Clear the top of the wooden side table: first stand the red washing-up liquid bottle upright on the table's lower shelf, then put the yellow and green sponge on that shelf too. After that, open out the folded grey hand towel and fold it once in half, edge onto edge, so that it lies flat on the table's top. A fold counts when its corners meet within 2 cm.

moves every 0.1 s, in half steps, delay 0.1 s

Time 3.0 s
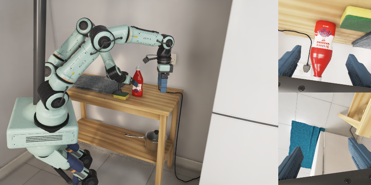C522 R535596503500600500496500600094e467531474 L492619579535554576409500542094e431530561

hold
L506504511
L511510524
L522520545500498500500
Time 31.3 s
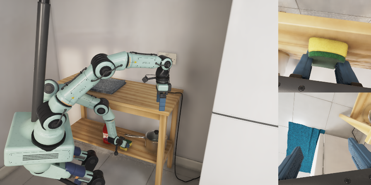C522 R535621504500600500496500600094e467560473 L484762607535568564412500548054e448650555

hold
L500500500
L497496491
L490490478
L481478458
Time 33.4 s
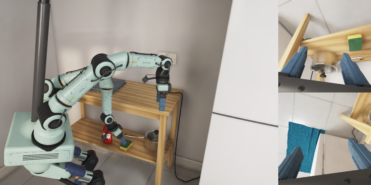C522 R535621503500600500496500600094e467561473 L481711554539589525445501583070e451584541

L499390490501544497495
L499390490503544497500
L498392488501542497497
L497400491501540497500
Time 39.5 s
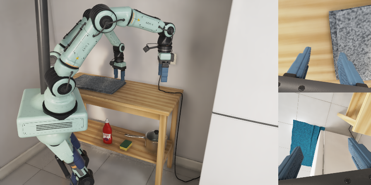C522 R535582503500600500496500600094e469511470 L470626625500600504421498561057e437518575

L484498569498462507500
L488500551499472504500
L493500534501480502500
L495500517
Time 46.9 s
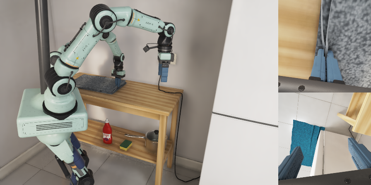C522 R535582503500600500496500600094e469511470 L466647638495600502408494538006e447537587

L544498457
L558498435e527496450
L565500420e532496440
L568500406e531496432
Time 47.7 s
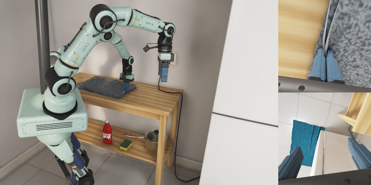C522 R535582503500600500496500600094e469511470 L485646614495600502408494538006e455536569

L592502431500500494500
L605500444501500491500
L613500454501500491500
L618500460502500489500
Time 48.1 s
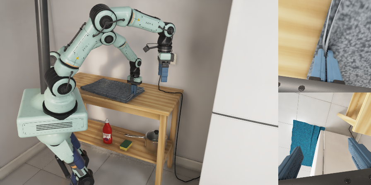C522 R535582503500600500496500600094e469511470 L501646601498600503408497538006e460540560

L618500462504500488500
L617502465504500486500
L617500465502500489500
L608500468502500489500
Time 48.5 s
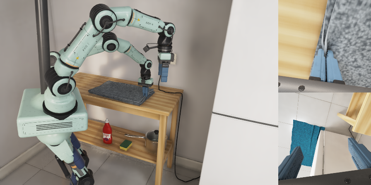C522 R535582503500600500496500600094e469511470 L522646593504600505408502538006e464550556

L594500473503500490500
L571502479501502491500
L548502487
L527500493501500496500
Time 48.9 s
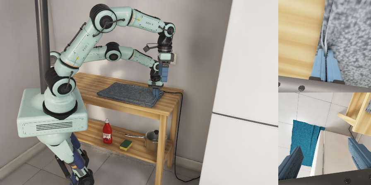C522 R535582503500600500496500600094e469511470 L539646587510599506408506539006e468563557

hold
hold
hold
L498486501
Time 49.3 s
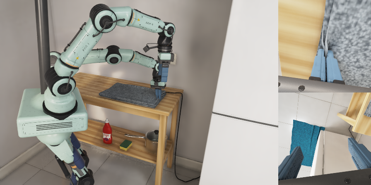C522 R535582503500600500496500600094e469511470 L542646586511599506408508538006e468567557

L493468505499500503500
L484434508498500505500
L475408513497500510500
L462380520496500512500
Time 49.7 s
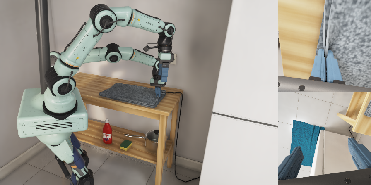C522 R535582503500600500496500600094e469511470 L541641587510599506408507538006e468563557

L449366524495500517500
L434360530495500517500e473420507
L422366532495500515500
L409374536496500512500
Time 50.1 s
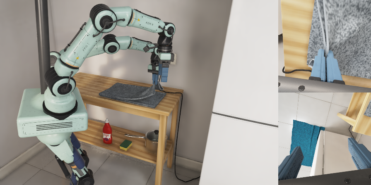C522 R535582504500600500496500600094e469511470 L533619591502600503408500539006e464550559

L400382540
L389394546
L381404548
L374416551
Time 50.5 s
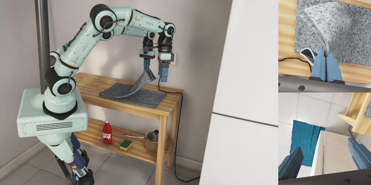C522 R535582504500600500496500600094e469511470 L516597599497600502408497539006e454530559

L368424553e411414506
L363434555498498501500e408422509
L359444558
L358454559
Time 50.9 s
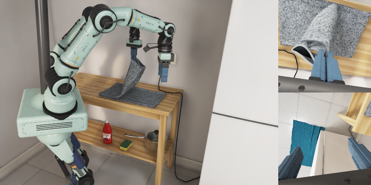C522 R535582503500600500496500600094e469511470 L493583608497600501408497538006e438514560

L356464560
L352472561
R500500500 L350480562500500500500
L350488562e386476536
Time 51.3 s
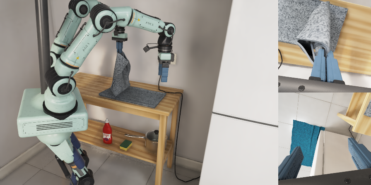C522 R535582504500600500496500600094e470511470 L468576620498600501407498538006e419504565

L353498563e389486535
L352510561e425492516
L352520561e459496504
L353526558e479498501
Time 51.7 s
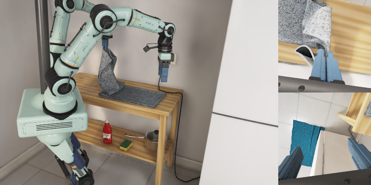C522 R535582504500600500496500600094e470511470 L442575631498600501408498538006e399500572

L356532560
L358542559500500500500
L359552558
L364562554
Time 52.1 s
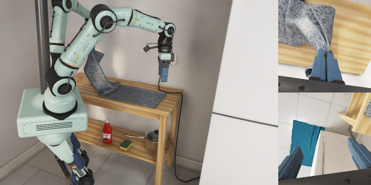C522 R536582504500600500496500600094e470511470 L416580643498600500408498538006e395500574

L370570552500500500500
L374580551
L379590549
L389602546
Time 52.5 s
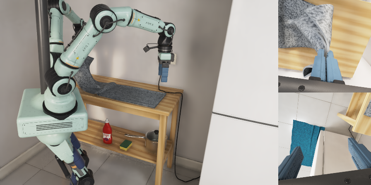C522 R535582503500600500496500600094e470511470 L393593653499600500408499538006e382505585

L398610542
L412618538502500499500
L421620534e415584553
L433616528e419588546
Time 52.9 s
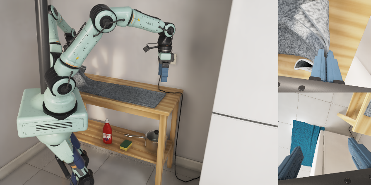C522 R535582504500600500496500600094e470511470 L373612661499600500408499538006e365517597

L445608524500500500500
L456596520
L466586516e456572524
L471572513
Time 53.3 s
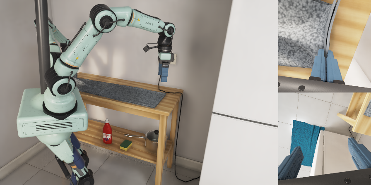C522 R535582504500600500496500600094e470511470 L363632666500600499408500538006e352532605

L474560511
L479544507
L487530505
L495516504
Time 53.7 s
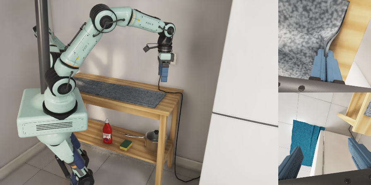C522 R535582504500600500496500600094e470511470 L358644668500600499408500538006e347543608

hold
hold
hold
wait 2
L498496501500500500540
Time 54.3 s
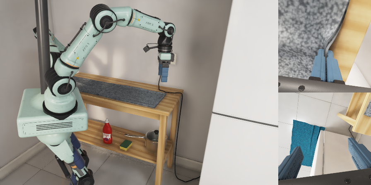C522 R535582504500600500496500600094e470511470 L357646669500600500408500538006e347544609

R500500500500500500495 L498490501500500500540
R498500507500504500500 L498484501500500500539
R497500516500510500489 L500476500
R496504531500518500500 L497460499500498500500
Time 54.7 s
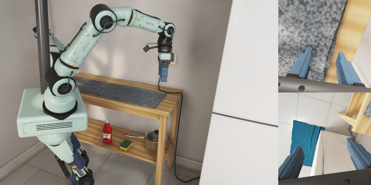C522 R535582504500600500497500600078e470511470 L357644669500600500408500538054e347543608

R495508544500524500491 L495444498500494500500
R492522560500528500500 L491436493500484500500
R488536574502528499496 L492440488500474500500
R485556584502524499500 L491454480500462500500
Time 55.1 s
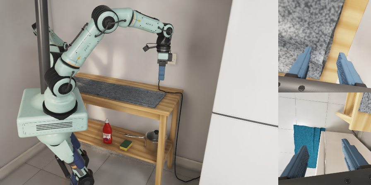C522 R534585513500600500512500599065e470512474 L356634668500600500406500533054e347538605

R483568589502520499497 L493470473499452498500
R483578589502516499500 L493484469499446498500
R483578591502514499497 L491488469500444500500
R483580591502514499500 L491490469500444500500
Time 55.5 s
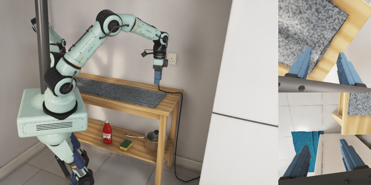C522 R532597528500600501524499597059e473516484 L354629663500600500400500504054e349531601

R482580593502514499497 L491490467500442500500
R483580591502514499500 L492492467500442500500
R485578588504514499500 L491492467500442500500
R488574579504512499500 L491494469500444500500
